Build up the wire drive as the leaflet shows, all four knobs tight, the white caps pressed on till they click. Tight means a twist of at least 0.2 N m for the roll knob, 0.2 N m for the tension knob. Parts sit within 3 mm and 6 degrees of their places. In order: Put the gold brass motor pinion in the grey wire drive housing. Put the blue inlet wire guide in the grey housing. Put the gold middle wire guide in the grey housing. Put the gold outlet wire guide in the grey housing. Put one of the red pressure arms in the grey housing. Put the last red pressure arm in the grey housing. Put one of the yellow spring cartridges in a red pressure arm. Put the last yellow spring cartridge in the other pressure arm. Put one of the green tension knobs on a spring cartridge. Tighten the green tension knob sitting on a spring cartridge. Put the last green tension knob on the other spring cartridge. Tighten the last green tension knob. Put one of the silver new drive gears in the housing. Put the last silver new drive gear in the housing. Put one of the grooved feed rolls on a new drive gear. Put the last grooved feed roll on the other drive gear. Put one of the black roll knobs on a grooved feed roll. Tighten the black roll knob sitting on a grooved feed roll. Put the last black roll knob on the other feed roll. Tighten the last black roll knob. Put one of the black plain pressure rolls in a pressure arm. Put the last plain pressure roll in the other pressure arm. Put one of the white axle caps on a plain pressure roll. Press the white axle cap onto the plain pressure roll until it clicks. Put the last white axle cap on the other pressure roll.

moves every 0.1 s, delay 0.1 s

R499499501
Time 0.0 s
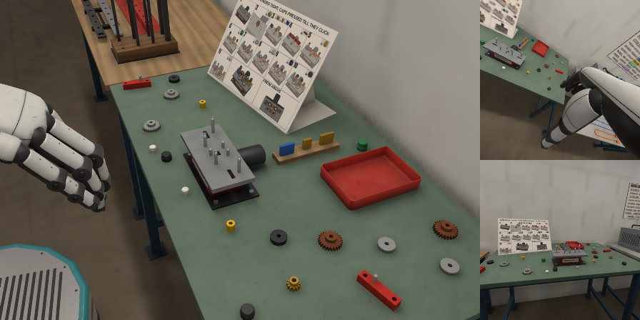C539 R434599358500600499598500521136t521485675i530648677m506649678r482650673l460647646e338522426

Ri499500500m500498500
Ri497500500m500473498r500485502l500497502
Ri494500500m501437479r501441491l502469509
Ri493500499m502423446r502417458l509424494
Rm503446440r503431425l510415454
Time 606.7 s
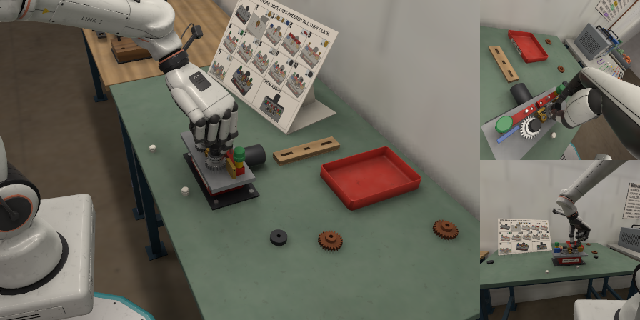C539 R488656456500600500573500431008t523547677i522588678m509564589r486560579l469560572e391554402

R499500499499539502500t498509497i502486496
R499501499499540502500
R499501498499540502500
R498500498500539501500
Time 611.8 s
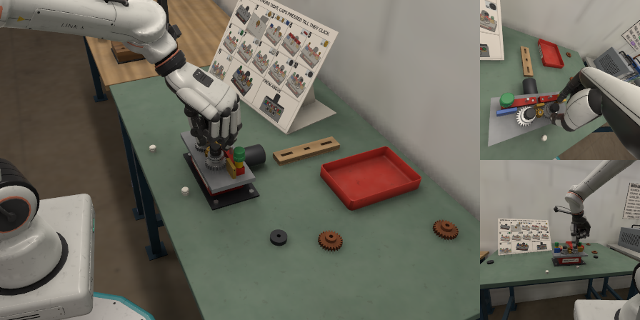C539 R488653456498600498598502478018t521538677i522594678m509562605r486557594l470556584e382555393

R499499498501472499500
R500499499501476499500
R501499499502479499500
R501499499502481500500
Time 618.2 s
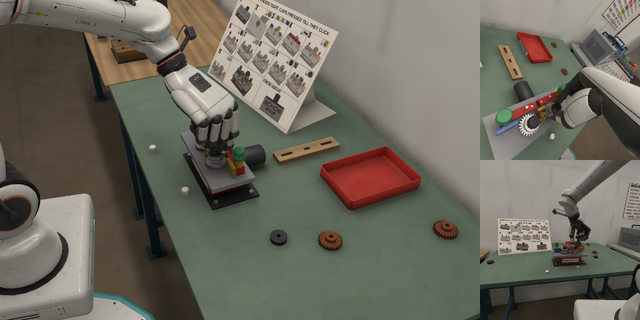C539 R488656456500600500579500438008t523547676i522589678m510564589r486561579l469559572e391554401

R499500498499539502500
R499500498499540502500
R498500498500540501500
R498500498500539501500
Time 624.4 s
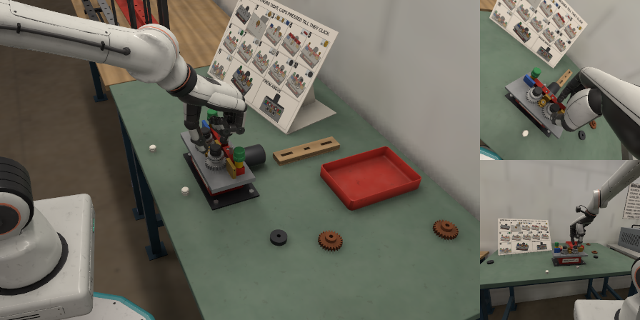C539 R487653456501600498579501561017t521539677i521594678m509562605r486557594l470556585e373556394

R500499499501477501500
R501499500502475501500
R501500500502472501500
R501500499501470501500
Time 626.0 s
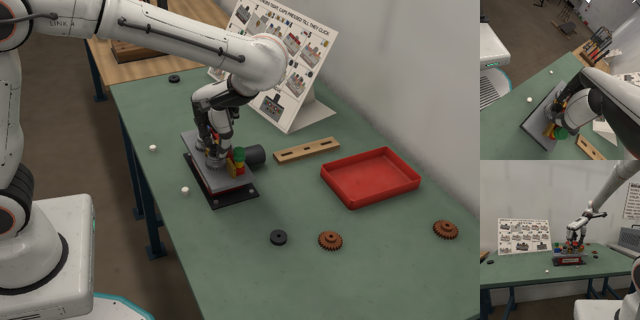C539 R486656456502600501442500581015t521541677i521592678m509562605r486557594l470556585e416558407

hold
Rt500505500i500494500
hold
Rt500505500i501493500
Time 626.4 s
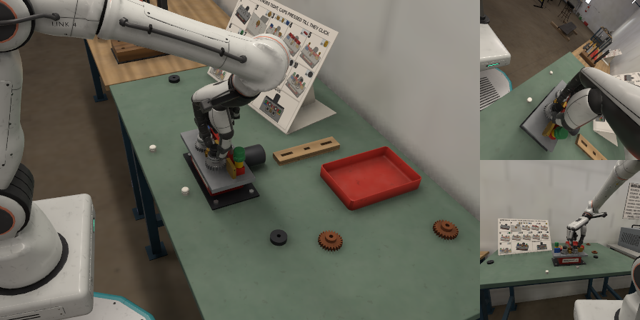C539 R487656456501600501442500581013t521542677i521591679m509562605r486557594l470556585e417558407

Rt500501500i500496499
Rt501506498i502492497m500500498r500500498l500500499
Rt501511497i502488496m500499495r500500496l501500496
R499499499500504500500t501513496i502486496r500500496
R499499499500512500500m500500495r500500496l501501496
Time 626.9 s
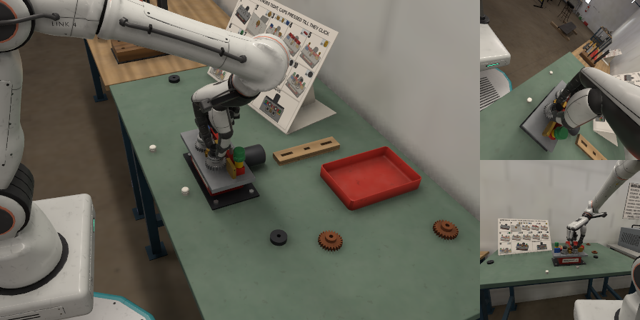C539 R487656456501600501442500581008t521545677i522587678m509562603r486557592l470556583e417558407

R499499499500521499500m500500495r500500496l501501496
R499499499500529499500t502512497r500500496
R499498499500535499500m500500496r500501496l500501497
R499498499500540499500t503512497m500500496r500501496l500501497
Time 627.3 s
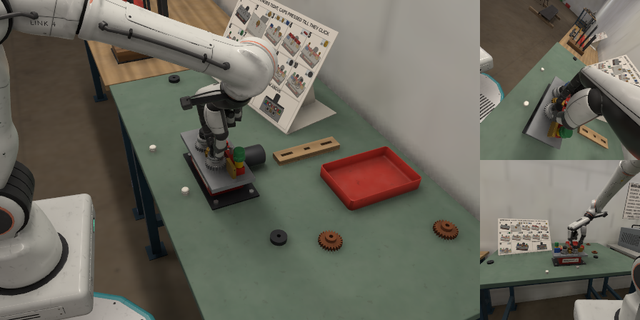C539 R487656456501600500468500595007t520545676i522587678m509561597r486557587l471557578e409556405

R499499498501541498500
R499499498501540498500m500500496r499501496l500501497
R499499498500536498500
R499499498500533498500t504511497m500501497r499502498l500501498
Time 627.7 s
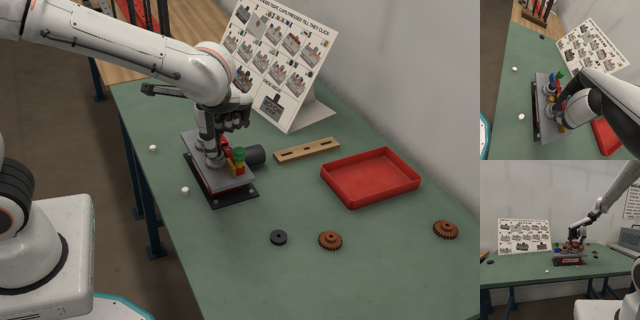C539 R487656457500600500527501596007t520546676i522587678m509562593r486558582l470558574e391554401

R499499498500529498500
R499499498499525499500m500502498r500502499l500501499
R499499498499522499500
R499499498499520499500
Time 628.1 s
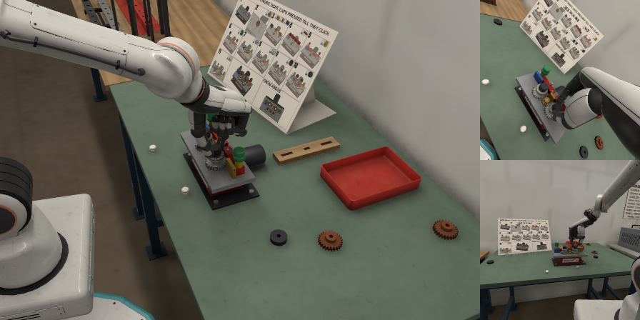C539 R488656457499600499566501575008t521547676i522588679m510563589r486560580l469559573e379555397

R499499498499518499500
R499499498499516499500
R498500498499516499500
R498500499500516499500t500510498r500501499
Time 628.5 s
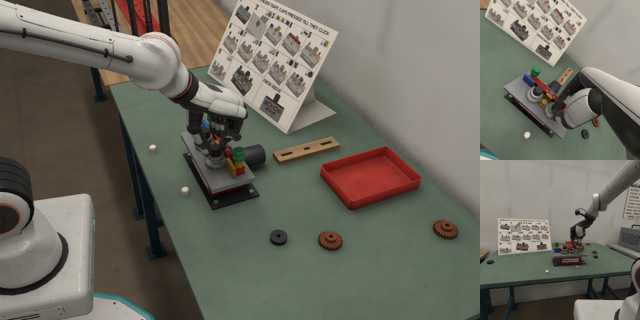C539 R488656456500600499585501553008t523547676i522588679m510564589r486560580l469560572e374556394

R498500499500516500500
R499499498499517500500
R499499498499518500500
R499499498499520500500
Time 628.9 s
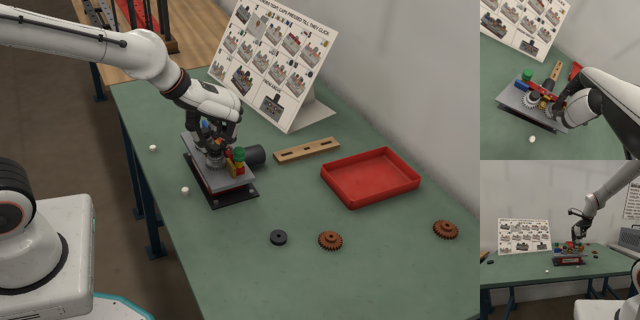C539 R488656456500600500595500531008t522547677i522588679m510564589r486561579l469560572e374556391

R499500498499524500500
R499499498499529500500
R499499498498534500500
R499499499498538501500
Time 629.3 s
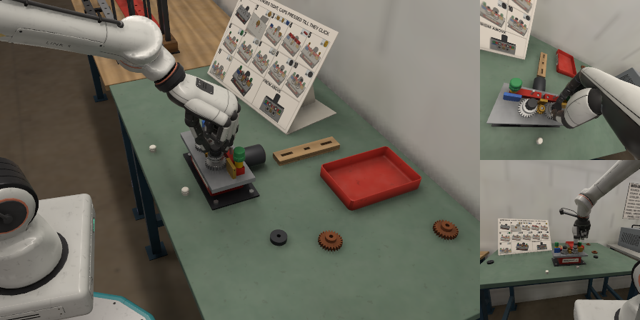C539 R488656456500600500600500495008t522547677i522588679m510564589r486561579l469560572e378556391

R499500499499541501500
R499500499499542501500
R499500499499542501500
R499500499499541501500
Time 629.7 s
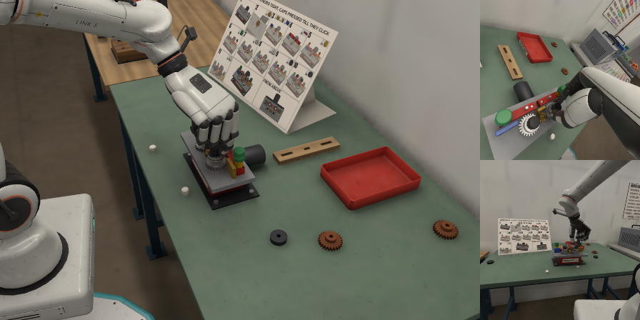C539 R488656455500600500578500438008t523547677i522588679m510564589r486561579l469560572e391554401

R499500499499541502500
R498500498499541502500
R498500498499542502500
R498500499500542502500
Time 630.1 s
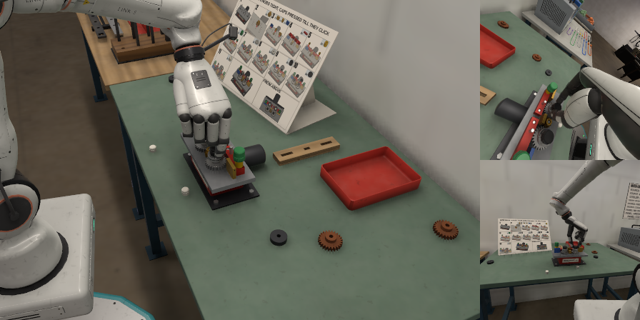C539 R488656455500600500526500403008t523546677i522587678m510564589r486561579l469560572e405557416

R499500499500540501500t499511496
R498500499500537501500
R498500499500534501500
R499499499501527501500
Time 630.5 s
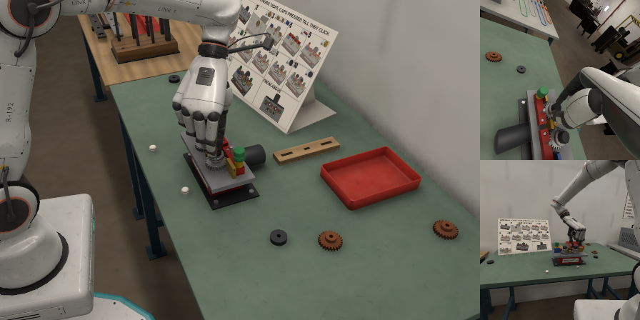C539 R487656455500600500465500406008t522545676i522586678m510564588r486561579l469560572e418562424

R499499499501519501500
R498499499501509501500
hold
hold
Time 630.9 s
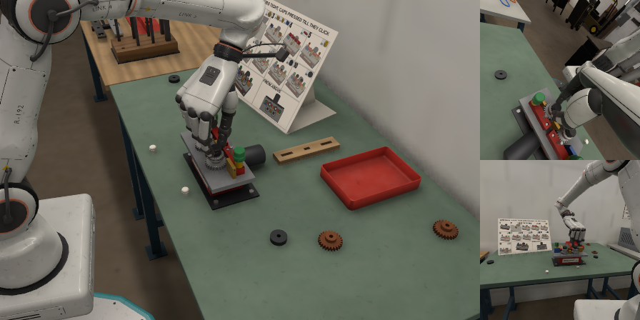C539 R487656455499600501439500421009t522545676i522586678m510564588r486561579l469560572e424564426

R499499499500506500500
R498499499500514500500t501517495i503484495
R498499499500519500500t501519494i503483494
R499499499501522500500i502482494
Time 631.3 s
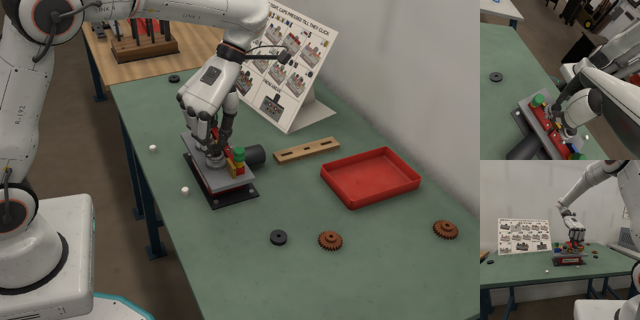C539 R487656455499600501431500428008t521545676i522586678m510564588r486561579l469560572e425565426

R499499499501523500500t502520494
R499499499501523500500
R499499500501524500500t502519495
R499499500501523500500
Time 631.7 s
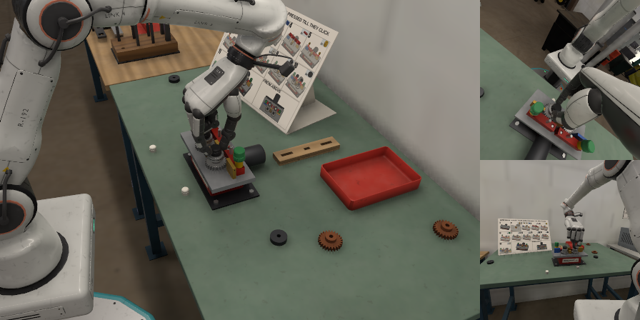C539 R487656455500600501410500456008t521545676i522585678m510564588r486561579l469560572e429566424

R499499499501523500500
R499499499501523500500
R499499499501520500500
R499499499501516500500
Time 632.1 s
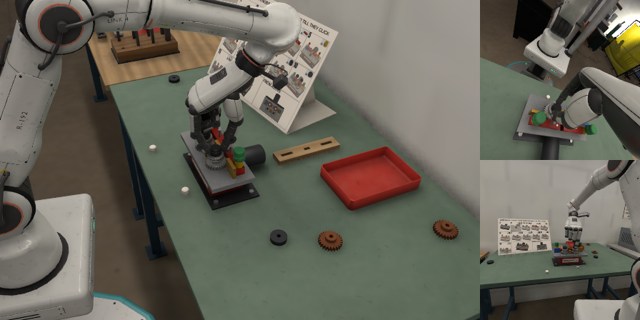C539 R487656456500600500400500490008t521545676i522585678m510564588r486561579l469560572e430566421

R499499499501509499500
R499499499501503499500
hold
hold
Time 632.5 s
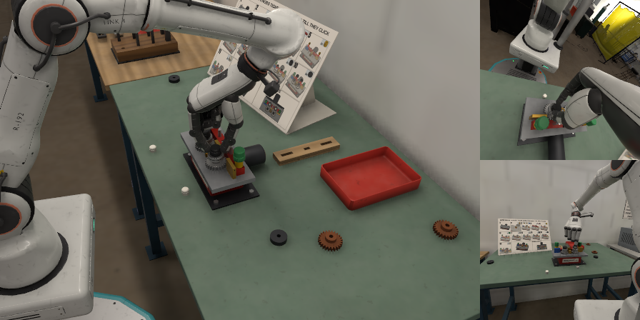C539 R486656456500600501400500506008t521545677i522585678m510564588r486561579l469560572e430565418

Rt501510497i501491497
Rt500499500i500499500
Ri500501500
Rt500499500i500501500
Rt500499500i500502500
Rt500498500i499502500
Rt500494500i499507500m500498506r500498505l501498504
Rt501495500m500499506l500498504
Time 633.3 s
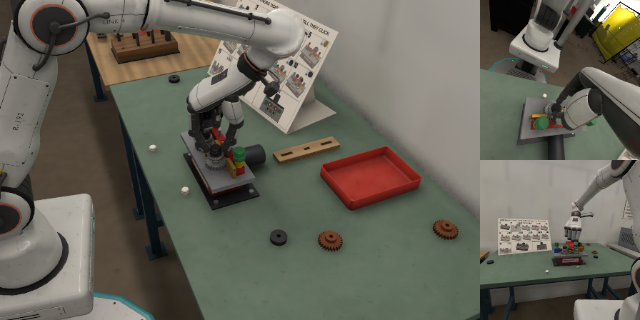C539 R486656456500600501400500506013t520542677i522588678m510564588r486561579l469560572e430565418

Rt501498500i500504500m499499511r500497510l501497508
Rm499500507l500499504
R499498499500499500500m500500504r500500505
R499497499500496500500m500500503r500500503l500500502
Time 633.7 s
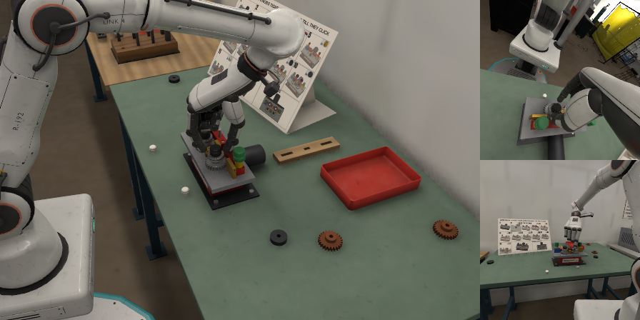C539 R486656456500600501400500506019t521538677i522595678m509562599r486557589l469557580e430565418

R499494500500493500500m500500503r500500503
R499492500500489500500m500500503l501500502
R499492500500486500500m500500503r500500502l501500502
R499494499500484500500m500500503
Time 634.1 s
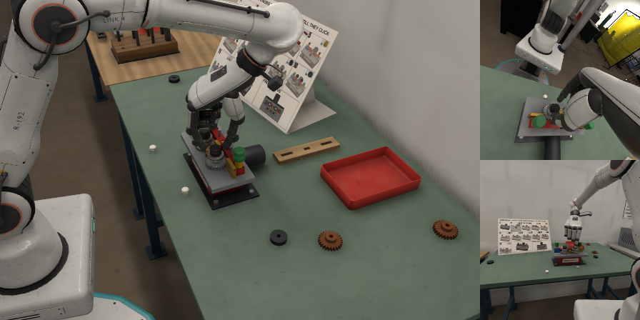C539 R486654456500600502400500495018t521538677i522595678m509562602r486558593l469557581e429565419

R500495499499483500500l500499502
R500495499499482500500
R499496499499482500500l500499501
R499496499499482500500
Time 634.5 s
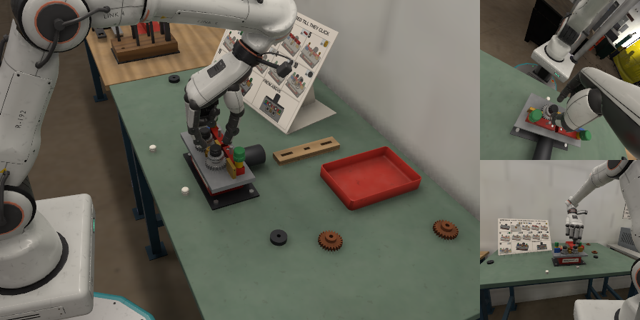C539 R487652455500600502405501470018t521538677i522595678m509561605r486558594l469556584e429566422

R499496499499482500500l501500501
R499496500500483500500
R499496499500483500500
R500496498499482500500
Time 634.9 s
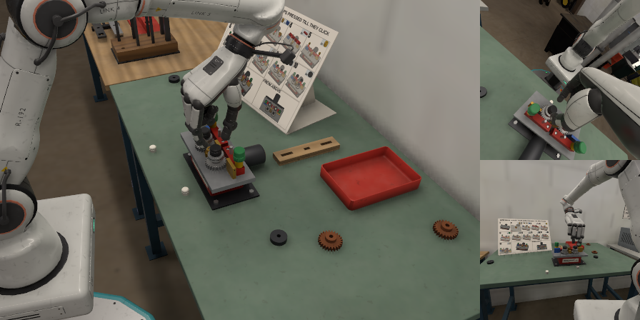C539 R487650455500600502416501445018t521538677i522595678m509562605r486558594l470555585e426565424

R500497499499483500500
R499498499499483500500
R499497499500483500500
R499497499500482500500
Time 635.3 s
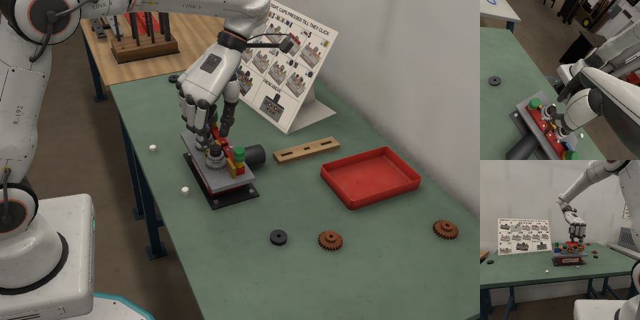C539 R487649455499600501434500425018t521538677i522595678m509562605r486558594l470555585e423564425

R499497499500482499500
R499497499500483499500
R499497499499483500500
R499497499499482500500
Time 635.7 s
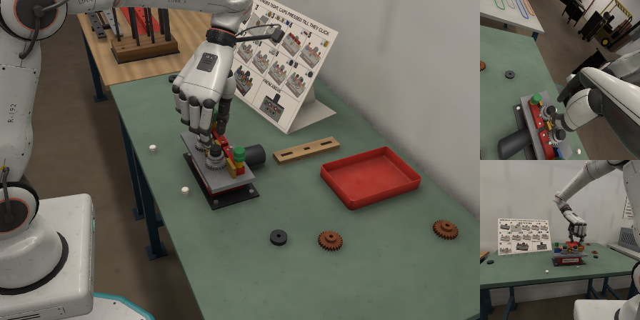C539 R487648455499600501457501410018t521538677i522595678m509562605r486558594l470555585e419562424

R499498499500482499500
R499498499500483499500
R499497499500483500500
R499497499500482500500
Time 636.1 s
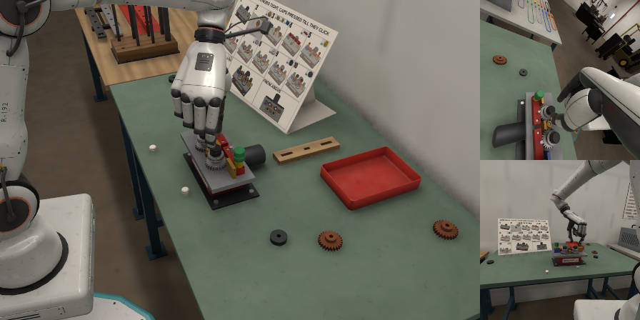C539 R487648455499600500483500401018t521538677i522595678m509562605r486558594l470555585e413560422

R499497499500483500500
R499497499500483499500
R500497499500484499500
R499498498500486500500
